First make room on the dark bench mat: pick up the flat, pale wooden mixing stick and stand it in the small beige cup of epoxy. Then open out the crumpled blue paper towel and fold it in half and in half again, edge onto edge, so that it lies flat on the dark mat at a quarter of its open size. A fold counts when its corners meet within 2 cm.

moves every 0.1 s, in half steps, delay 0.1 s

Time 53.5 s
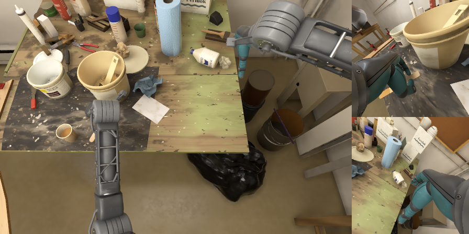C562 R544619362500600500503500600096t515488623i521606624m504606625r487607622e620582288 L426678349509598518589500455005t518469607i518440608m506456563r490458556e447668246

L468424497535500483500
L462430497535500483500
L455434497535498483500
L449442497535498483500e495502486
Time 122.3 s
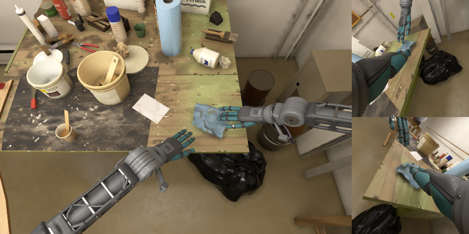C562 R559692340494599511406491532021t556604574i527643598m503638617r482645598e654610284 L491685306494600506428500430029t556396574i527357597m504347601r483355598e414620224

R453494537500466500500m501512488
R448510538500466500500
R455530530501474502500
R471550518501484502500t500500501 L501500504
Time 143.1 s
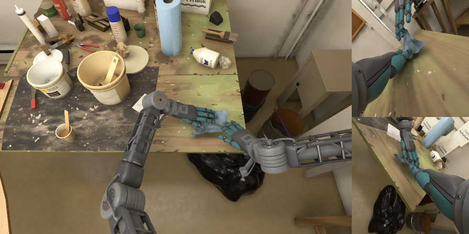C562 R552689314510599499462505592029t555604575i527644597m504653602r483645597e643611288 L510705350519598509402519508032t556396574i527354593m504344598r482356598e455660266

R502528519 Lm501527523
R503530513 Li499519518m501527524
R502530503 Li499520519m501527523
R502528496 Li499521519m501528524
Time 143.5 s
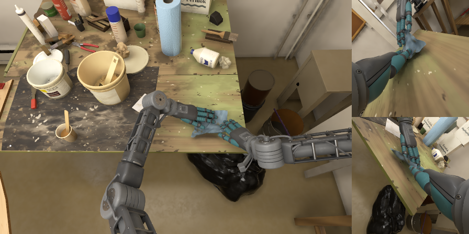C562 R552695318510599498462505592029t555604575i527644597m504653602r483645597e643615288 L510705350520598509402519508031t556396574i527355595m504345599r483356599e455660266

R502530486 Lm501529524r500500499
R503530478 Li499521519m501529524r500499499
R503524472 Li498522519
R504518469e506504498 Lm501529523
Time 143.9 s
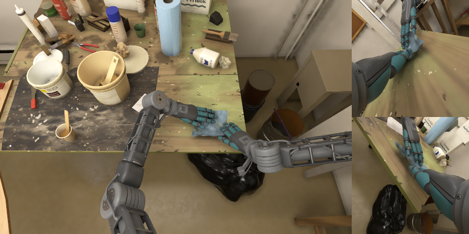C562 R553699316510600500462504592032t555604575i527644596m503657598r483645597e643617288 L510705350520598509402519508030t556396574i528355596m505345600r483355598e455660266

R503512465i500498502m502495506e502502499 Lm500529523
R503510465m502496505e502502499 Li498522519
R503508462i500496504m501493510e504500499 Lm500529523r500500499
R503508462m502492511 Li497522519
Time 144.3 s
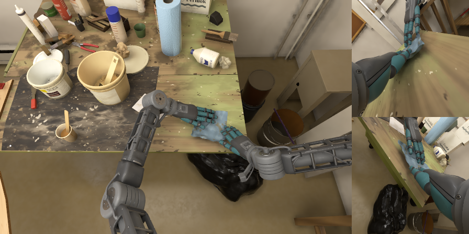C562 R554700312509600500462503592033t555604575i526646594m504659595r483645597e644618288 L511704351520598509402519509030t556396574i528356596m505346601r483355598e455659266

R503508465i501495505m502490512 Lm500530523r500500499
R505508464i501496505m502490511
R505510461i501496505
R504510459m501489512 Li497522518
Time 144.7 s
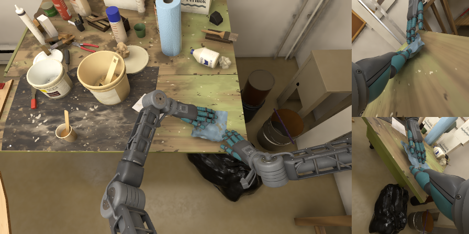C562 R554700307509600501462503592031t555604575i526644596m504656599r483645597e644618287 L511704351520597509402519509030t556396574i527356597m505346601r483355597e456659266

R503510462i501496505
R505510464m502490510
R505512464m502490510 Li497522518
R505512464
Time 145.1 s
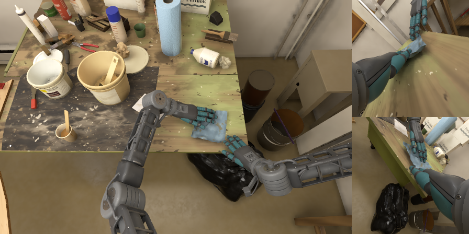C562 R555700302509600502462502593030t555604575i527643598m504654600r483645597e645619287 L511704350521597509402520509029t556396574i527357597m504347602r483355597e455659266

R503512462m502490510e498500501 L484544489m501528522
R503510462m502490511e497496502
R505510464i501498502 Li498522517
R505510464m502489511
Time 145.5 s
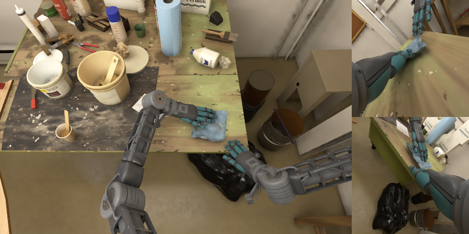C562 R555700298509600502462502593030t555604575i527643598m504654601r483645597e645619287 L511704350521597509402520509029t556396574i527357597m504347602r483355597e455659266

R503506465m502489511 Li498521517
R502498470
R502480480i500499501m502489511
R507460492493496498500i499500500
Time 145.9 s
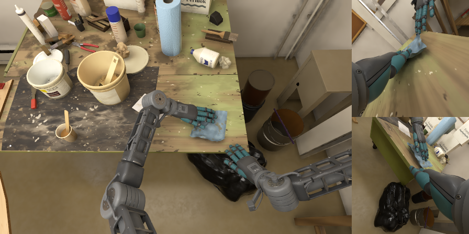C562 R556699293509600501462502592028t555604575i528641599m504652604r483645597e645620287 L511704350521597509402520509029t556396574i527357597m504347602r483355597e455659266

R522440503494488499500i499502498e541448488
R539428508497478500500m499504496 Lm502527521
R547430509499476498500m499508492
R542444505499480498500i500501499m499509491 Li498520517
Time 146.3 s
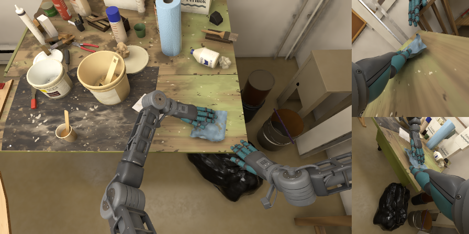C562 R561686294510600500453504588026t555604575i527643598m505646609r483645597e653611284 L510704350521597509402520509029t556396574i527357597m504347602r483355597e455659266

R524468502497488500500
hold
hold
R496502495500500500500
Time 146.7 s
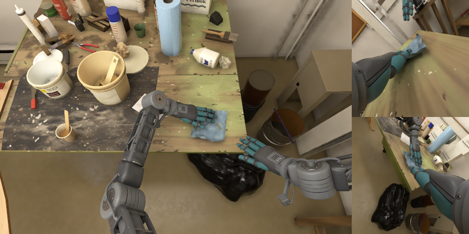C562 R566681295510600500447505584030t555604575i527644597m505653602r483645597e662605279 L510704350521597509402520509029t556396574i526357597m504347602r483355597e455659266

hold
R487502503500504500500
R465500514497510500500
R439498530493518498500e421498539 Li499520517
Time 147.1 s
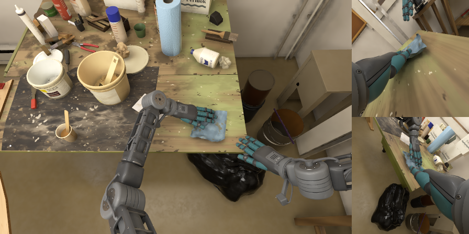C562 R563681296510599499449506586030t555604575i527644597m505653602r483645597e659606281 L510704350521597509402520509029t556396574i526357597m504347602r483355597e455659266

R418498541492526496500e399500546
R407498547492530496500e386506543
R409502546492530496500e392512534 Lm502527521
R427512537493524498500
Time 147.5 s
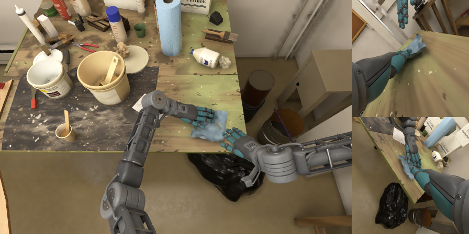C562 R549680305512599492464512593030t555604575i527644597m505653602r483645597e643606288 L510704350521597509402520509029t556396574i527357597m504347602r483355597e455659266

R453536524497514500500 Li499519517
R477552510500506500500
R494556502
R499550496 Li498518516
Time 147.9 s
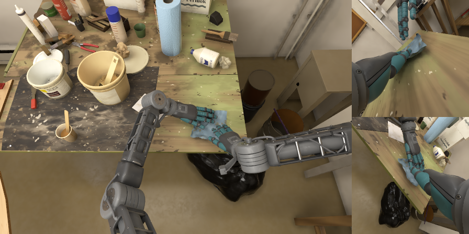C562 R540687310512599489473514595030t555604575i527644597m505653602r483645597e630611291 L510704350521597509402520508029t556396574i527357597m504347602r483355597e455659266

R503544490e497516500 Li498520516
R502538483
R506530478 Li499518515
R506524472 Li499519516
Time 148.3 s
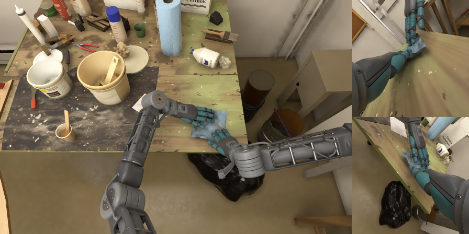C562 R541695308512599489473514595030t555604575i527644597m505653602r483645597e629615291 L510704350521597509402520508029t556396574i527357597m504347602r483355597e455659266

R506516472 Lm502526521
R506512472 Lm502526521
R506508472m500496505
R507506469
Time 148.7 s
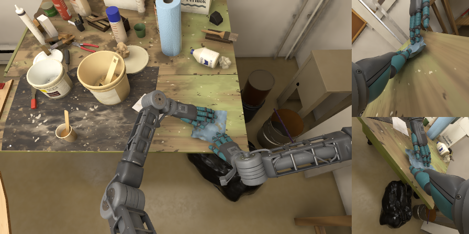C562 R542697305512599491473512595032t555604575i527644596m504658596r483645597e629617291 L510704351521597509402520508029t556396574i527357597m505347602r483355597e455659266

R507506469i500499501m500493508 Li498518516
R508506468i500498501m500492509
R507506469m500492510
R508506468m500491510
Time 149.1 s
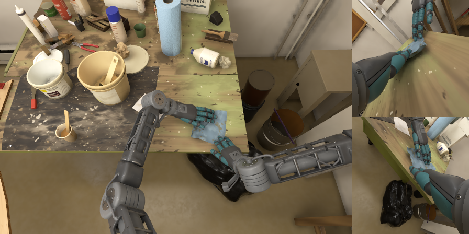C562 R543697301511599491473512595031t555604575i527643597m504657597r483645597e630617291 L510704351520597509402520508030t556396574i527356596m505346601r483355597e455659266

R507506469m501490511
R508506471e500496500 Li498519516
R508506468m501489512
R507506467m501490511 Lm501527522
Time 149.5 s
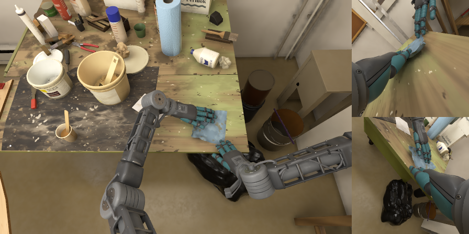C562 R544697296511599491473511596030t555604575i527642597m504656598r483645597e631616291 L510704351520597509402520508029t556396574i527356597m505346601r483355597e455659266

R507508464m500489512 Li497519516
R507508467m501489511
R510508467m501488513
R508500474 Lm501528522
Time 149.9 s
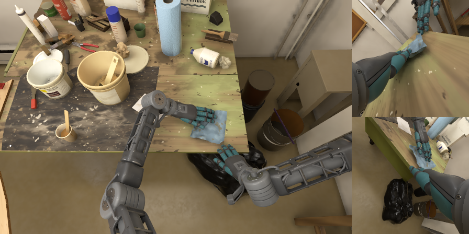C562 R545697292511599492473511596029t555604575i527642597m504654601r483645597e631617291 L510704351521597509402520508029t556396574i527357597m504346602r483355597e455659265

R505488481 Lm502528522
R514470489496496498500
R531456501500488500500m501492508
R554444511502478503500m500501499e580446483
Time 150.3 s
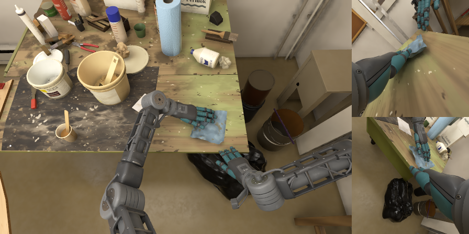C562 R548693290512599491471512595025t555604575i527642597m505645611r483645597e633616291 L510704350521597509402520508029t556396574i526357597m504346601r483355597e455659266

R572440517505472504500m500508492
R575444518507470502500m499509490 Li499519517
R564452514507474502500
R543468507504482502500
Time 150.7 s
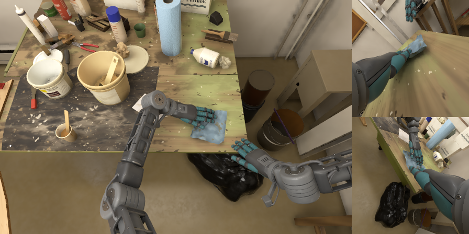C562 R561681294511599498453507588028t555604575i527642597m505652604r483645597e652605285 L510704350521597509402520508029t556396574i526357597m504346602r483355597e455659265

R521486501501490502500m500501499
R505498496
hold
Li499519516
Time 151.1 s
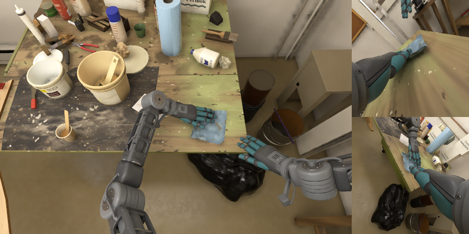C562 R565678295510600500448505585029t555604575i527642597m504653602r483645597e661602280 L510704350521597509402520508029t556396574i526356597m504346602r483355597e455659266

hold
Lm502529522
Li499519516
R499504496
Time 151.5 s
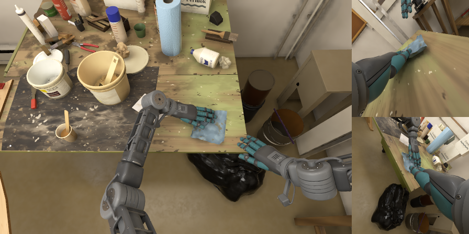C562 R565678295510600500448505585029t555604575i527642597m504653602r483645597e661602280 L510704350521597509402520508029t556396574i527357597m504347602r483355597e455659266

hold
Lm503528521
hold
hold
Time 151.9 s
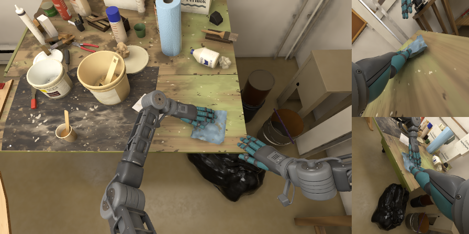C562 R565678295510599500448505585029t555604575i527642597m504653602r483645597e661603280 L510704350521597509402520508029t556396574i527357597m504347602r483355597e455659266

R496504508501492502500
R494506522502482503500e509498493 Lm502527521
R494510538504472505500e514494489 Li499518515
R492512545504466505500
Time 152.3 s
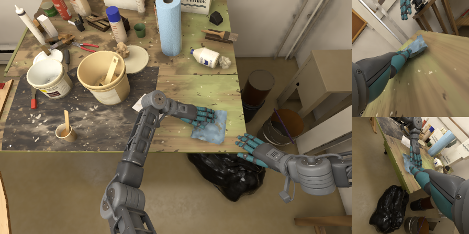C562 R564679299508600503439503579029t555604575i527642597m504653602r483645597e662602279 L510704351521597509402520508029t556396574i527357597m504347602r483355597e455659266

R491512550503464508500
R492512552503462508500 Li498517515
R494512551505462506500 L489540489
R491512550505462506500e492484503 L491534489
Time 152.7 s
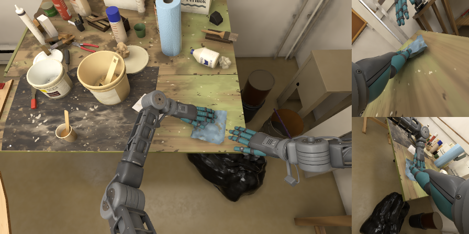C562 R563682310503600507420499561029t555604575i527642597m504653602r483645597e664601277 L510704350521597509402520508029t556396574i527357597m504347602r483355597e455659266

R491514550503464508500e483476508 L499522488
R491514550503464508500 L505508491m503526521
R493520546505466506500 L508500491i499515512
R490524543505470506500e472498517 L511494491i499511509m503523517
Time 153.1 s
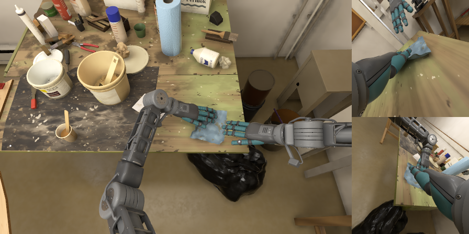C562 R561684320498600509409494541029t555604575i527642597m504653602r483645597e661597279 L512702350518598509402517508023t556396574i526363604m504353609r483355597e455659266

R486540534504478505500e476532518 L507488492i500506504m503517512
R482552522501486502500 L501480494i500503502m503513509
R485558509 L494472495i500499499m503509506
R491554507500496500500 L488466497i500491493m501506503
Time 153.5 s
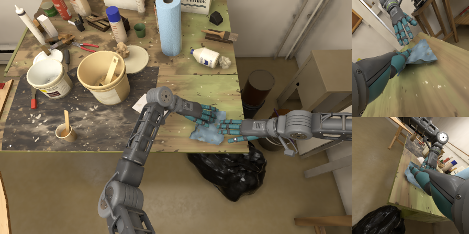C562 R558692326494599510404492528029t555604575i527642597m504653602r483645597e656601282 L513697349513599508401512507012t556396574i526371610m506365618r483355597e454657267

R502552503 L479462496499498506500i501490492m500493495
R510548500e501536502 L468460492500496503500i501491492m498483487
R514546495e511542494 L446460479501490502500i501493493m498480484
R516546495e512540493 L429464471500484500500m498487488
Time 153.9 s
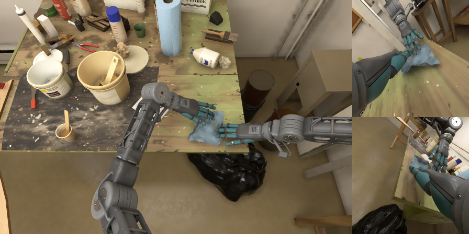C562 R559702326494599510404491527029t555604575i527643597m504654601r483645597e654608284 L508690348509599509401509505022t556396574i527361601m506356612r483355597e451655266

R518544494i500500501 L428468470500484500500i500497497m499494493
R517544492m500497504r500501499 L442478474500488500500m499499499
R515538493i500495507m500493509 L468486485500494500500m500501500
R512530493i500492511 L487496493
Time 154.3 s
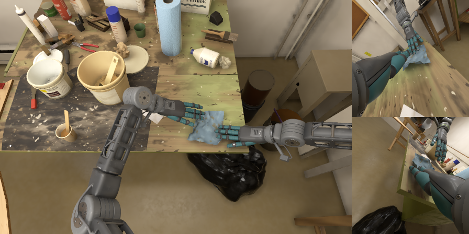C562 R560706326489599513405486527037t555604575i527650587m504661592r482649592e657614282 L495684343508599510400509496028t556396574i527356597m504348605r483355597e440652258

Ri500489514m501490513r500496504 Lm500498497
Ri500488516m501489514r499496505
Ri500486517m501488515r499495505
Ri501489514m501487516r499494506
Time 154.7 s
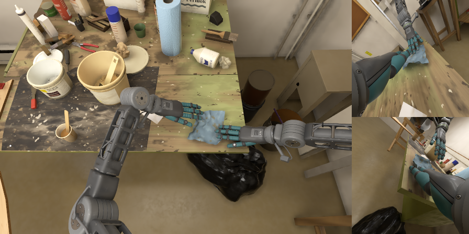C562 R560706326487598513405484526036t555604575i527650588m504660593r483649593e658615282 L494683343508599510400509495029t556396574i527356597m504347602r483355597e439652257

Ri500487516m501486517r499494506
Ri500485517m501485517r500493508
Ri500485517m501484518r500492509
R514530492i500484517
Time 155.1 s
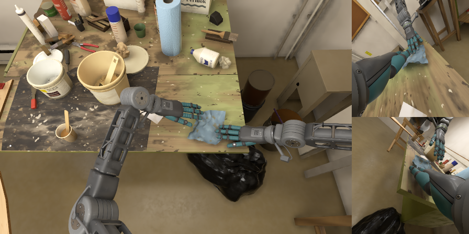C562 R560706326486598513405483526034t555604575i527648591m504658596r482646596e658615281 L494683343508599510400509495029t556396574i527356597m504347602r483355597e439652257

Ri500484517m501484517r500494506
Ri500482517r500494506
Ri500481517m501484516
Ri500481517m501484516r500494506
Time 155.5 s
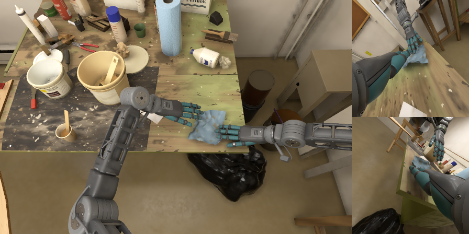C562 R559705327486598514405482526032t555604575i527646594m504656599r482644598e658615281 L494683343508599510400509495029t556396574i527356597m504347602r483355597e439652257

R518536491492502481500i500481517m501483516
R520536490i499481517m501482516
Ri499481517m501482516r499496505
hold
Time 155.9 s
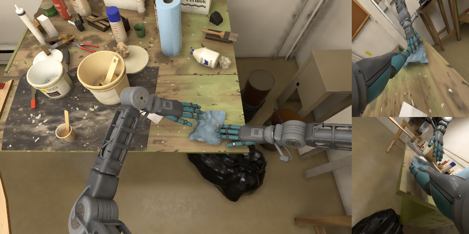C562 R559705327485598515405481527030t555604575i527644595m504654600r482642600e658615281 L494683343508599510400509495029t556396574i527356597m504347602r483355597e439652257

Ri499481517m502482516r500498503
Ri499481517m502482517r500500501
Rm502482517r500499501
L509506495500508500500
